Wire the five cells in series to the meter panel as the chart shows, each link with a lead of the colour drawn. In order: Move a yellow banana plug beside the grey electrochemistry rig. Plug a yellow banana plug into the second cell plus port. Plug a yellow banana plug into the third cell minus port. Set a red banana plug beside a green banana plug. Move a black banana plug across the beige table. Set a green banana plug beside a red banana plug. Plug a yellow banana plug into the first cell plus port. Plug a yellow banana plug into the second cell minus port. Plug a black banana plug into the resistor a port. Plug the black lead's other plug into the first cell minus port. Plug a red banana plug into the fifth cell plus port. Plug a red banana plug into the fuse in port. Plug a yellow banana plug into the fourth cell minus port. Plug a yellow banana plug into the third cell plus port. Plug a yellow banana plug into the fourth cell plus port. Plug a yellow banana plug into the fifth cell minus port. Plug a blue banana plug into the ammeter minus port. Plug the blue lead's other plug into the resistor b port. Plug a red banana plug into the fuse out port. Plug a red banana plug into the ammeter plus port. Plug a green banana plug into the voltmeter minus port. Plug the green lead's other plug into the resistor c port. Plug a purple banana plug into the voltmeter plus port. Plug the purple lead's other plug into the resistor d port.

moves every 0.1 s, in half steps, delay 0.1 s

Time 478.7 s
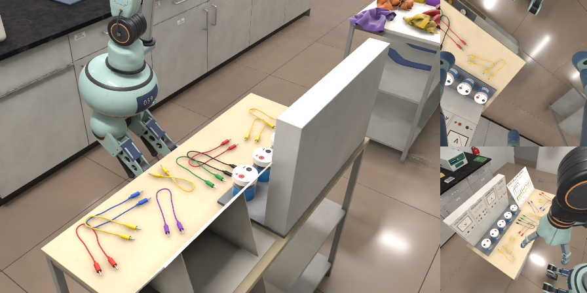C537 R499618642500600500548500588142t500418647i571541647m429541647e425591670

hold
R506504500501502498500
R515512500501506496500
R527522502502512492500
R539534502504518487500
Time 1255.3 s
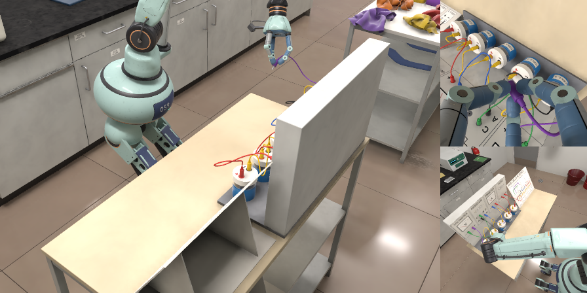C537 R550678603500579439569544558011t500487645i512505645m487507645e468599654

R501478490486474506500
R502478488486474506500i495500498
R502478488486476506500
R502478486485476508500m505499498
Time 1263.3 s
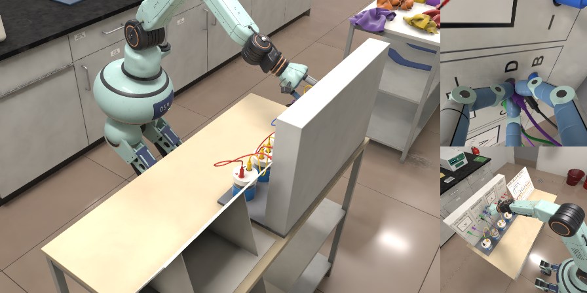C537 R581681546582549469477576561006t500491643i511505644m488507644e476614623

R511504493
R513504493
R513504493
hold
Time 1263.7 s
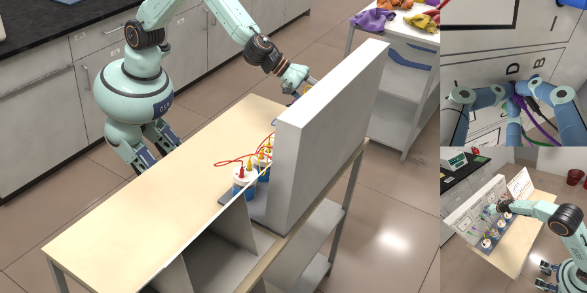C537 R582681545582549469477576561006t500492643i510505644m488507644e477614622

R512502495
R514502494
Rt500510495
R513504493
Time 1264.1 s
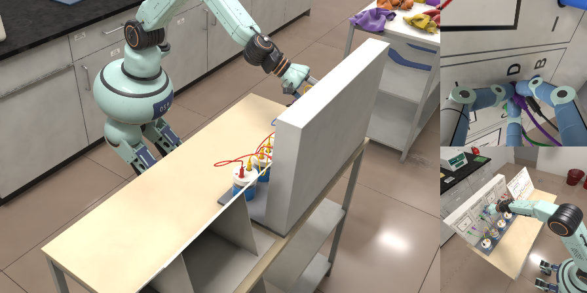C537 R582681545582549469477576561006t500492642i511506644m489508644e477615622

R503502499t500509496i477490485
Rt500511493i479488485m521486485
hold
hold
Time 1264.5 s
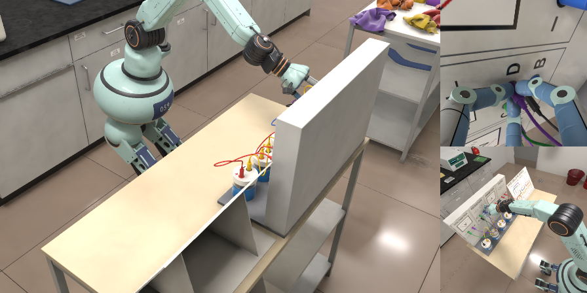C537 R582681545582549469477576561006t500492643i511505644m488507644e477614622

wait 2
R505502497
R505504497
hold
R503504499
Ri479490486m522488485
hold
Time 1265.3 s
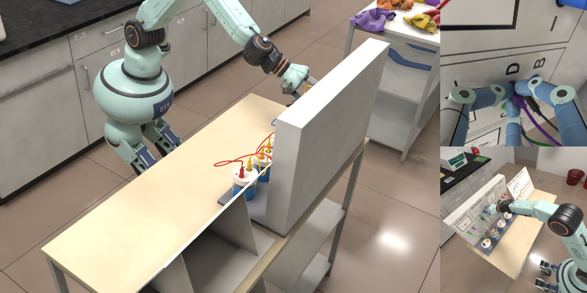C537 R581681545582549469478576561006t500491643i511504644m488507644e477614622

hold
hold
R502502501
R500502500
R499502502
R497502501
hold
R497502501t500514492i479491486m522490485
hold
hold
R499502502
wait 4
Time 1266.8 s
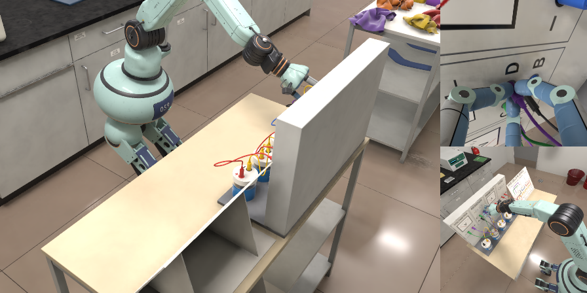C537 R581681545582548469478576561008t500491643i511504644m488507645e476614623

R500500500500500500500
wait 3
Rt500508495i486495492m514493492
Rt500501499i497499499m503499499
Rt500498500i501501500m499501500
Ri501501500m499501500
hold
hold
R499502502t500497500i502501500m498501500
R497502501i503502499m497502499
R495502503t500497500
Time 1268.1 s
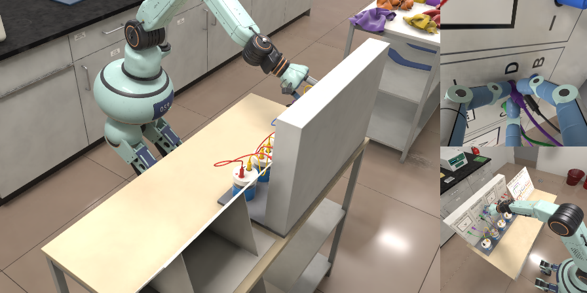C537 R581681545582549469478576561014t500487643i514506644m485508645e476614623

R495500503i501501500m500501500
R491492503501500503500t500496502i502502502m499501502
R484484503501502503500t500495503i502503503m498501502
R468474509500504500500t500494503i503503502
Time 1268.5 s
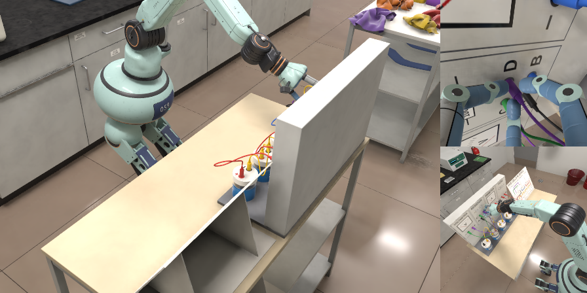C537 R579680546581550469477576561021t500483645i517508645m483510646e475612624

R449464516500504500500m498501501
R436456518499506502500
R429454513499508502500i501501500
R427456505497508501500t500499500
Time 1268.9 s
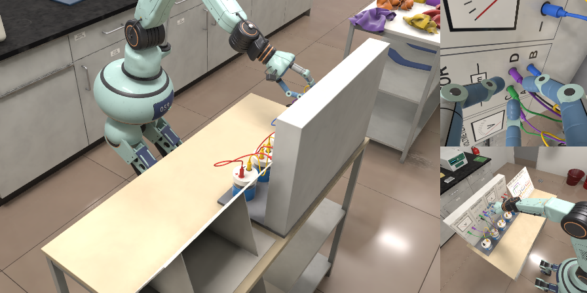C537 R566671549580549465480576562026t500479646i519510646m482511647e466603632

R422458495497510501500t500494500i505504500m495503500
R421464486497512501500t500493500i505504500m494503500
R422472480497512501500m495503500
R427478473497514501500t500492500i508504500m492505500
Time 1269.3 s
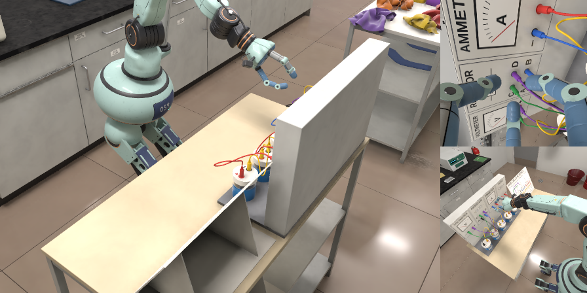C537 R549663547576549457485577561038t500473647i523514646m477513647e457597640

R431482466497516501500t500495500i505503500m495503500
R430484462497516501500t500489500i510506500m490506500
R428486461497516501500t500495500i505503500m495503500
R426484460496516501500t500487500i511506500m489506500
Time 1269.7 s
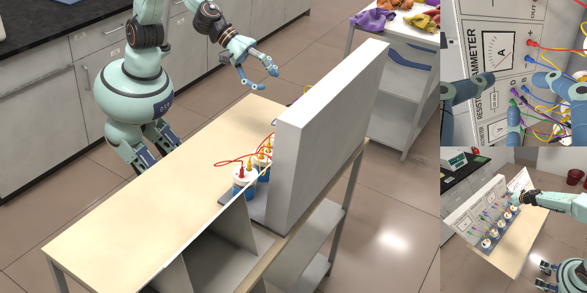C537 R533659539571548448491578561057t500463647i531518646m468518647e452595643

R427486458495516503500t500495500i505502500m496503500
R430490455497516503500t500487500i512507500m488507500
R433494454499516502500t500496500i505503500m495503500
R428496457499516502500t500486500i513508500m487507500
